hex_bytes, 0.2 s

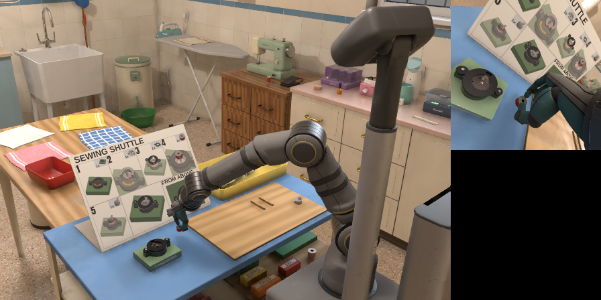R -130 758 1121, 0 100 0, -48 0 88, 8, tips 14 24 91, 15 52 92, 5 37 53. Base. Camera 833, 0 41 91, 100 0 0

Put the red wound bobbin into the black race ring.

9AE7EB81F7EE80F6E5FFF800800800800800800800800800800800800
